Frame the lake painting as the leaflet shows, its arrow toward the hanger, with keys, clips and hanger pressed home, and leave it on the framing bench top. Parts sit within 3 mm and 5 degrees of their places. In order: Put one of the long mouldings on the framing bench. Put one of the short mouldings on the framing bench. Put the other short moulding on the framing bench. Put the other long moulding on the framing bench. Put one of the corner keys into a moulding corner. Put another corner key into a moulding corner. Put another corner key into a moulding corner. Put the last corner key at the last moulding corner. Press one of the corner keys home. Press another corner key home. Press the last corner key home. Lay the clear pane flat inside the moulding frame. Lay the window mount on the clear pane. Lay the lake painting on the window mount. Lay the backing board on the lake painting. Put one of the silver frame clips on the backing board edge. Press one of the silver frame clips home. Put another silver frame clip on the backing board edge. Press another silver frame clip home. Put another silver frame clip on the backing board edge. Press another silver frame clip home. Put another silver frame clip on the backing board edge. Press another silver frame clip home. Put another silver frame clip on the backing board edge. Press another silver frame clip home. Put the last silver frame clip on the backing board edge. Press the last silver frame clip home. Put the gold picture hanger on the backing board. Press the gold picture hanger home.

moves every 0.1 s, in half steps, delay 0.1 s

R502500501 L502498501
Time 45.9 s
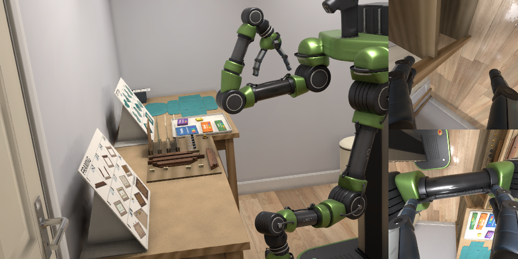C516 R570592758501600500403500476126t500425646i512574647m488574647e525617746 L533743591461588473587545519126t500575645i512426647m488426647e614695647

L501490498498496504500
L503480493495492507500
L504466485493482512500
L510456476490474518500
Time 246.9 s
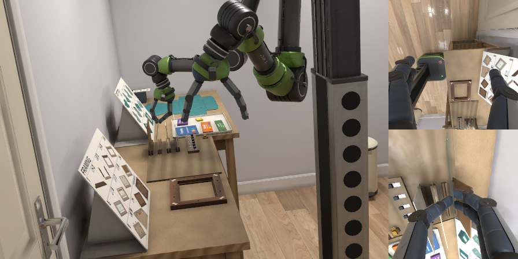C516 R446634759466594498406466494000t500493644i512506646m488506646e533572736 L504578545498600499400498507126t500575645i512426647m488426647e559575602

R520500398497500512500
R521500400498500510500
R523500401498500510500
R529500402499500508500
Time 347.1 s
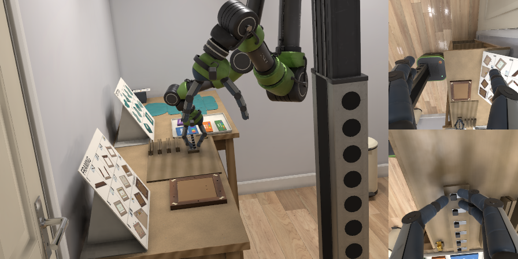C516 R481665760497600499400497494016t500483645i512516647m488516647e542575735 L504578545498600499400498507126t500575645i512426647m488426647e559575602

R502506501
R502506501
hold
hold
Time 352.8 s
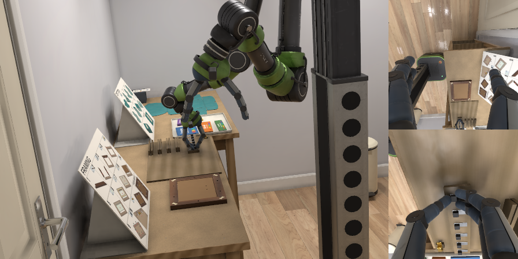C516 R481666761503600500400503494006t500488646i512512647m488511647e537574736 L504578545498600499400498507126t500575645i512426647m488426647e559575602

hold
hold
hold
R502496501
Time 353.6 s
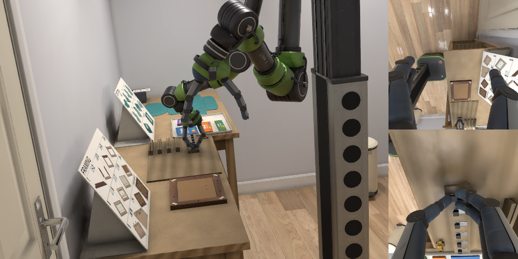C516 R482665761503600500400503494004t500489645i512511646m488510646e538574736 L504578545498600499400498507126t500575645i512426647m488426647e559575602

R502478501
R502480501
R502484501
R502488501
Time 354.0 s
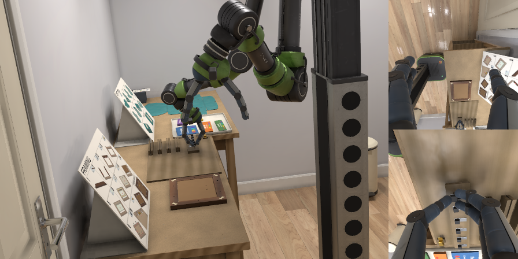C516 R482662761503600500400503494004t500489645i512511646m488510646e539574735 L504578545498600499400498507126t500575645i512426647m488426647e559575602

R502492501
R502494501
hold
hold
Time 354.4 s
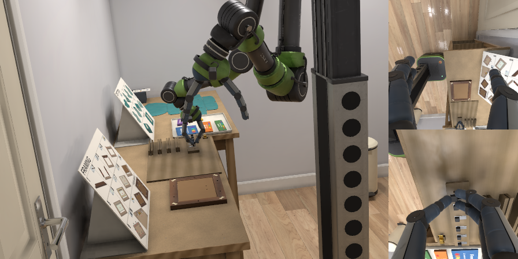C516 R482660761503600500400503494004t500489645i512511646m488510646e540574735 L504578545498600499400498507126t500575645i512426647m488426647e559575602

hold
R502498481500500504500
R501498457500500511500
R503498427498500514500
R504498406497500516500
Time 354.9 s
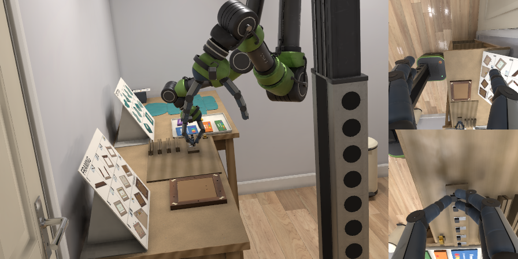C516 R482660758501600500400501494004t500489645i512511646m488510646e542575734 L504578545498600499400498507126t500575645i512426647m488426647e559575602

R505498393497500516500
R507498388497500516500
R510498387498500514500
R512498387498500510500
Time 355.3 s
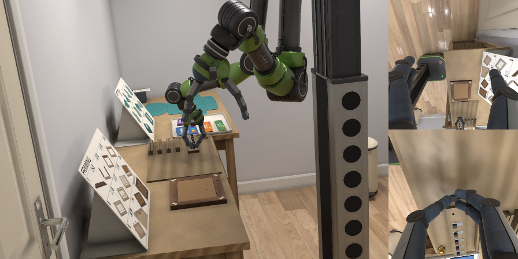C516 R482660740491600499401491494004t500489645i512511646m488510646e553577729 L504578544498600499400498507126t500575645i512426647m488426647e559575602

R515500389499500508500
R517500390498500506500
R521500389
R524498388
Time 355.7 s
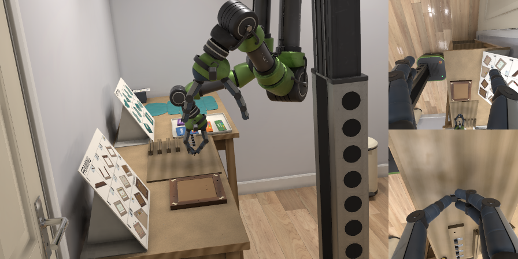C516 R483660723487599500401487494004t500489645i512511646m488510646e556577727 L504578544498600499400498507126t500575645i512426647m488426647e559575602

R529500388
R532500390499500497500
R536500391498500495500
R539498395499500493500
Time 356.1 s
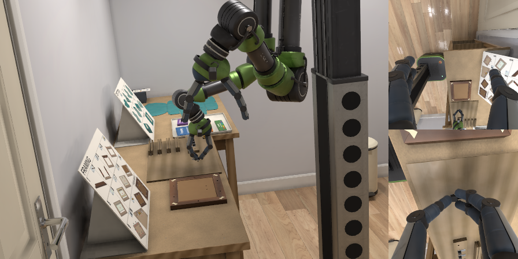C516 R487660705486599499401486494004t500489645i512511646m488510646e557577726 L504578544498600499400498507126t500575645i512426647m488426647e559575602

R541498394499500491500
R545498395498500490500
R547498396499500487500
R547500401499500487500
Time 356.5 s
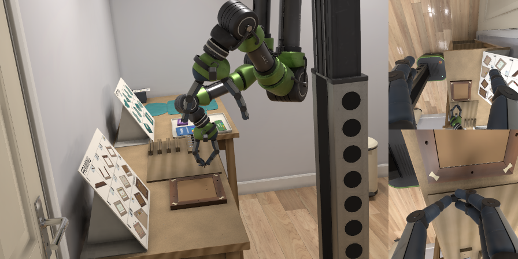C516 R493660687490600500401490494004t500489645i512511646m488510646e555577724 L504578544498600499400498507126t500575645i512426647m488426647e559575602

R544502408498500484500
R537506420498500484500
R526512444499500487500
R517516466499500491500
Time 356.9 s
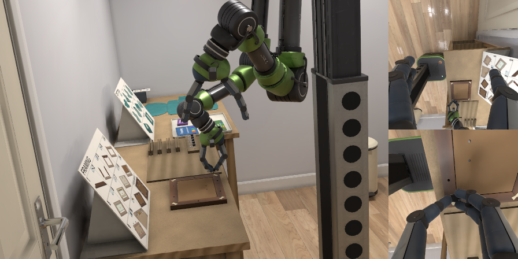C516 R501660670499600500400499494004t500489645i512511646m488510646e549576717 L504578544498600499400498507126t500575645i512426647m488426647e559575602

R509514484
R506508496499500497500
hold
hold
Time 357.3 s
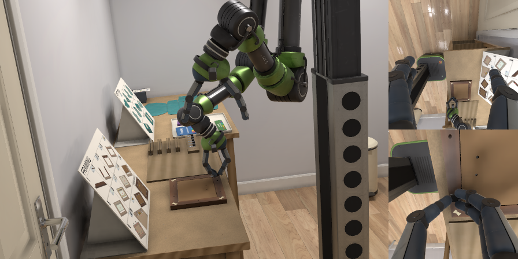C516 R503663667503600500400503494004t500489645i512511646m488510646e547575716 L504578544498600499400498507126t500575645i512426647m488426647e559575602

hold
R499500502
R499502502
R499504502
R499506502
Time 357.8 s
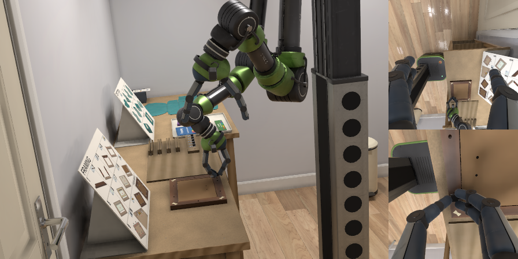C516 R502663667503600500400503494004t500489645i512511646m488510646e547575715 L504578544498600499400498507126t500575645i512426647m488426647e559575602

R499506502
R499506502
hold
hold
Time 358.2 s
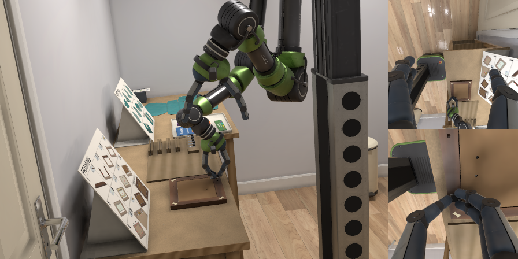C516 R502664667503600500400503494004t500489645i512511646m488510646e546575715 L504578544498600499400498507126t500575645i512426647m488426647e559575602

hold
hold
hold
Ri500494498m500497499
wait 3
R501502503
hold
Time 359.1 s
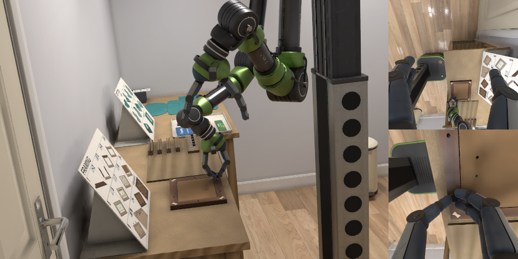C516 R502664667503600500400503494004t500489645i512511646m488510646e546575715 L504578544498600499400498507126t500575645i512426647m488426647e559575602

R503502503498502499500
R504502502
R504502502
R502502501500500500500
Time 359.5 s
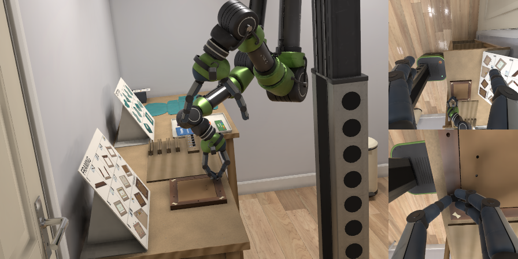C516 R502665667503600499400503495004t500489645i512511646m488510646e546575715 L504578544498600499400498507126t500575645i512426647m488426647e559575602

R502502501
R502502501
R502502501
R502502501
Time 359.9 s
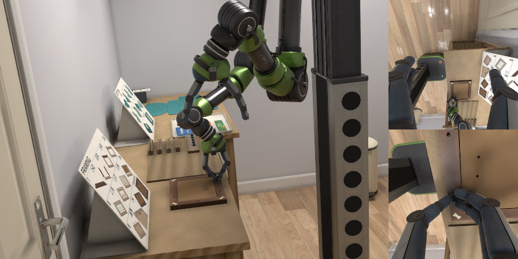C516 R502665667503600499400503495004t500489645i512511646m488510646e546575715 L504578544498600499400498507126t500575645i512426647m488426647e559575602

R501502503
R501502503
R501502503
R502502501
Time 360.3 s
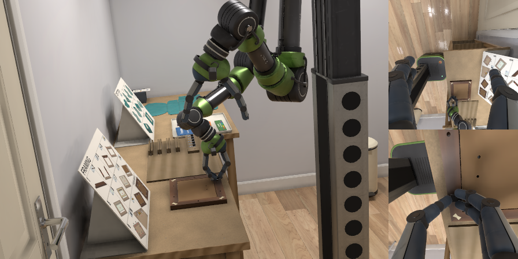C516 R502666667503600499400503495004t500489645i512511646m488510646e545575715 L504578544498600499400498507126t500575645i512426647m488426647e559575602

R502502501
R502504501
hold
R501502503
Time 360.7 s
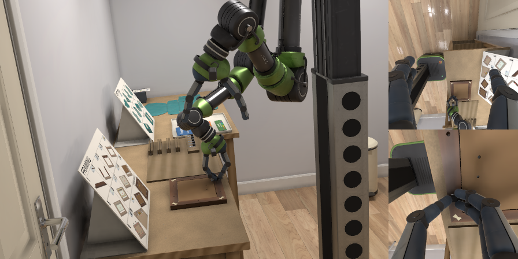C516 R502666667503600499400503495004t500489645i512511646m488510646e545575714 L504578544498600499400498507126t500575645i512426647m488426647e559575602

R501502503
hold
hold
hold
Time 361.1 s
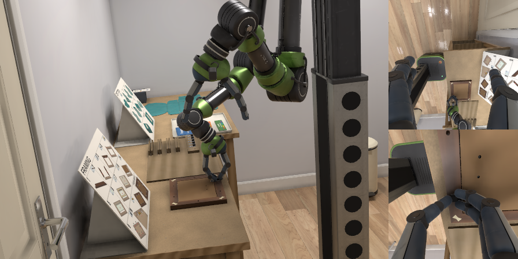C516 R502667667503600499400503495004t500489645i512511646m488510646e545575714 L504578544498600499400498507126t500575645i512426647m488426647e559575602

Rt500502499i500497499m500498499
Rt500501500i500499500m500499500
Rt500498500i500502500m500502500
Rt500497500i500503500m500503500
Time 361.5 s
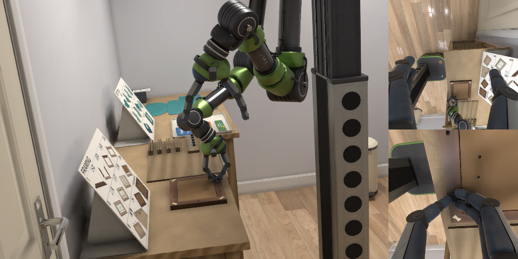C516 R502667667503600499400503495005t500489646i512511647m488510646e545575714 L504578544498600499400498507126t500575645i512426647m488426647e559575602

Rt500496500i500504500m500505500
Ri500504500
Rm500504500
Rt500498500i500501500
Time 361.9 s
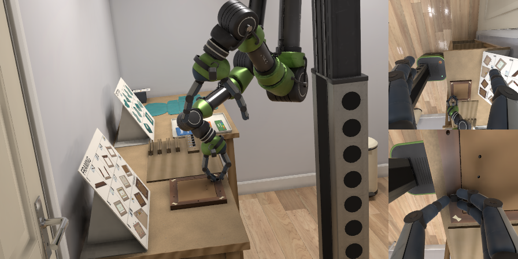C516 R502667667503600499400503495012t500485646i512515647m488514646e545575714 L504578544498600499400498507126t500575645i512426647m488426647e559575602

Rm500501500
hold
R502498501
R502494501
R502490501
R501484503
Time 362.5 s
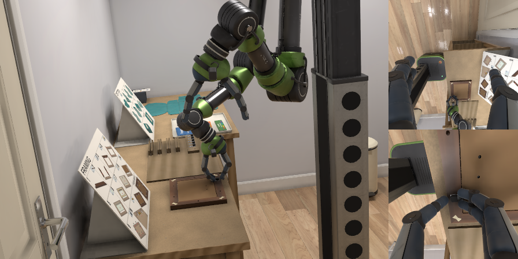C516 R502667667503600499400503495016t500483646i512516647m488516646e545575714 L504578544498600499400498507126t500575645i512426647m488426647e559575602

R501482503
R499482502
R495486502
R488492502
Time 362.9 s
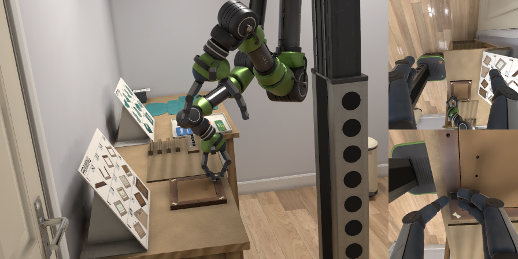C516 R502664667503600499400503495016t500483646i512516647m488516646e546575715 L504578544498600499400498507126t500575645i512426647m488426647e559575602

R484496502
R482498501
R484500502
R487502501
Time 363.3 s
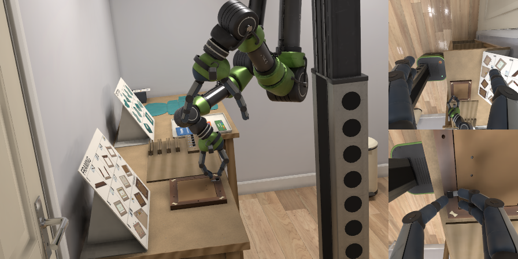C516 R500663667503600499400503495016t500483646i512516647m488516646e544575714 L504578544498600499400498507126t500575645i512426647m488426647e559575602

R488502502
R493502501
R495502502
hold
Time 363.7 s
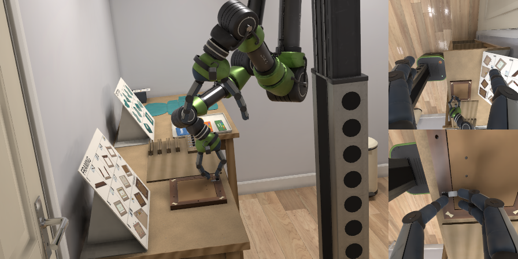C516 R497664667503600499400503495016t500483646i512516647m488516646e542574713 L504578544498600499400498507126t500575645i512426647m488426647e559575602

hold
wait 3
R502500501
R502502501
R502504501
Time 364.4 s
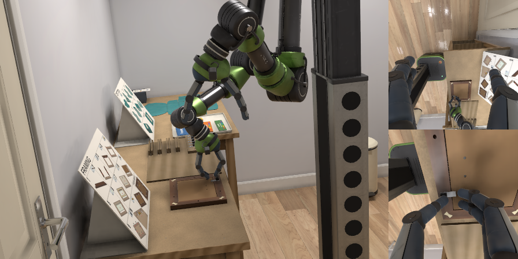C516 R497664667503600499400503495016t500483646i512516647m488516646e542574713 L504578544498600499400498507126t500575645i512426647m488426647e559575602

R504504502
R504504502
R504506502
R501506503
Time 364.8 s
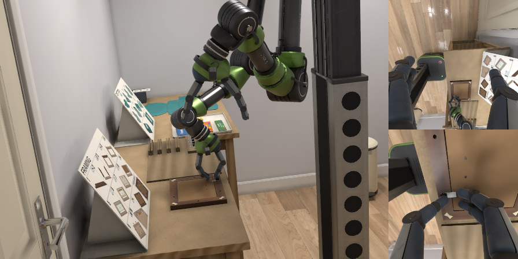C516 R497665667503600499400503495015t500484645i512516647m488516646e542574713 L504578544498600499400498507126t500575645i512426647m488426647e559575602

R501506503
R499508502
R501510503
hold
R501512503t500499501
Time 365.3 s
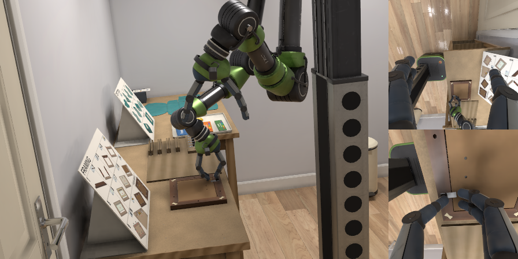C516 R497665667504600499400504494015t500483645i512516647m488516646e541573712 L504578544498600499400498507126t500575645i512426647m488426647e559575602

R501514503
R501500503500500500500t500498501
hold
hold
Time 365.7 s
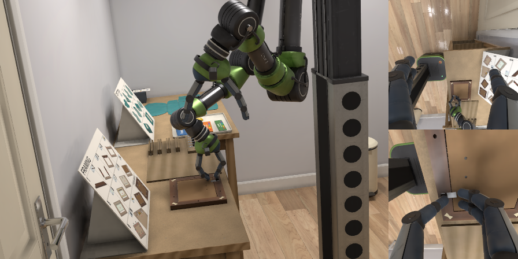C516 R497665667504600499400504494015t500483645i512516647m488516646e541573712 L504578544498600499400498507126t500575645i512426647m488426647e559575602

hold
Rt500499501
R504500502499500502500
hold
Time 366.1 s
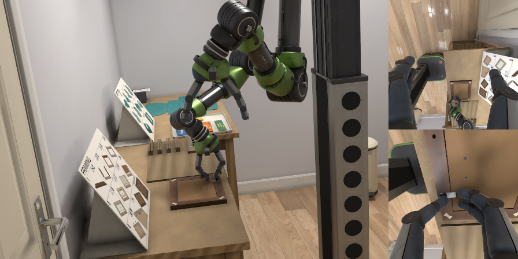C516 R497665667504600499400504494016t500483646i512516647m488516646e541574712 L504578544498600499400498507126t500575645i512426647m488426647e559575601

R501488507499500502500
R499472513500500504500
R490468539501500509500
R478476567499500513500t500501499
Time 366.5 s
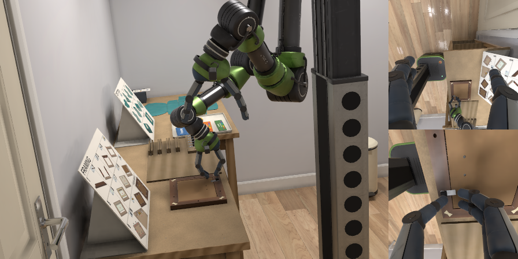C516 R497662668503600499400503494017t500482646i512516647m488516646e542574713 L504578544498600499400498507126t500575645i512426647m488426647e559575602

R470490594501500513500
R465496607501500513500
R465498611502500512500
R466498614500500511500
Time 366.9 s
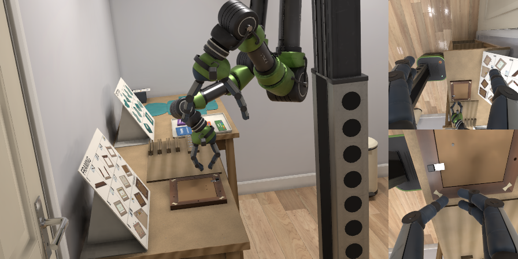C516 R492660682496600499400496494016t500483645i512516647m488516646e548576720 L504578544498600499400498507126t500575645i512426647m488426647e559575602

R467498612501500509500
R467498612501500509500
R471500612501500507500
R472500614
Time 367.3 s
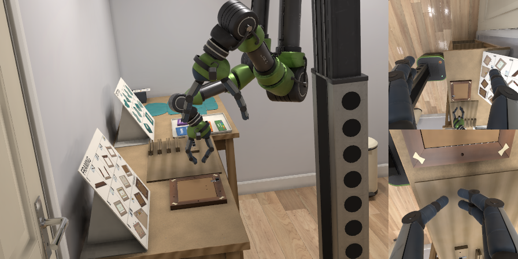C516 R486660700491600498401491494016t500483645i512516647m488516646e552577724 L504578544498600499400498507126t500575645i512426647m488426647e559575602

R476500616
R479500615501500503500
R482500617
R487500616502500501500
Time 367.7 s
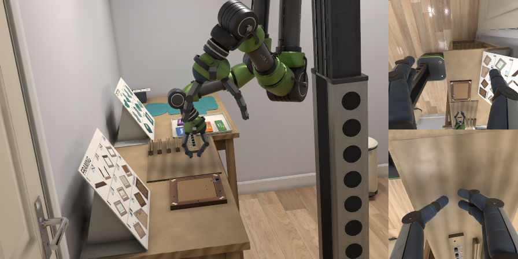C516 R482660719489599498401489494016t500483645i512516647m488516646e553577727 L504578544498600499400498507126t500575645i512426647m488426647e559575602

R491500618503500499500
R495500618502500496500
R497498618502500494500
R498498617503500493500
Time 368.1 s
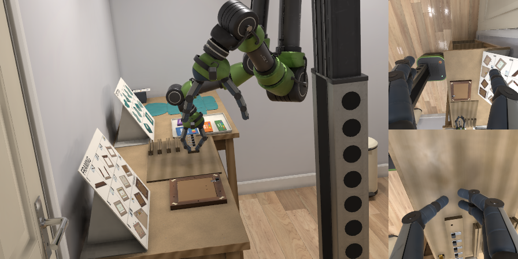C516 R480660740491600498401490494016t500483645i512516647m488516646e550577729 L504578544498600499400498507126t500575645i512426647m488426647e559575602

R500500616504500491500
R502500616502500490500
R503504608502500490500
R504506597503500488500
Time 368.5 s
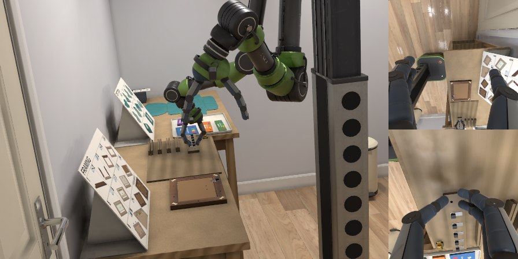C516 R481660757495600499400495494016t500483645i512516647m488516646e546576732 L504578544498600499400498507126t500575645i512426647m488426647e559575602

R504508576503500488500
R504506556502500490500
R505504535
hold
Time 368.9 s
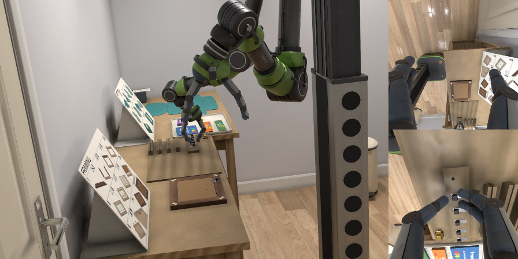C516 R481662769501600499400501494016t500483645i512516647m488516646e538574738 L504577545498600499400498507126t500575645i512426647m488426647e559575602

hold
R502500501
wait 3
R500502500
R498504499
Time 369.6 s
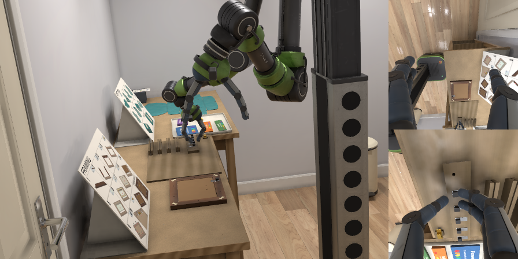C516 R481662770502600500400502494016t500483645i512516647m488516646e537573739 L504578545498600499400498507126t500575645i512426647m488426647e559575602

R498506499
R498508499
R498508499
R498508499
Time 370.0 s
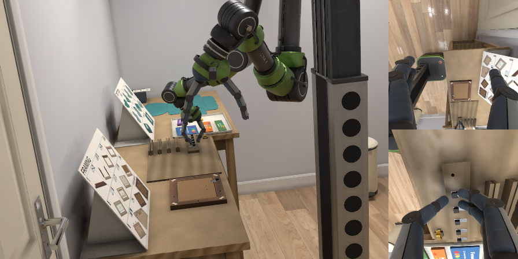C516 R481663770502600500400502494016t500483645i512516647m488516646e536573739 L504578545498600499400498507126t500575645i512426647m488426647e559575602

R500508500501498498500
R500510500
hold
R502506501500500500500
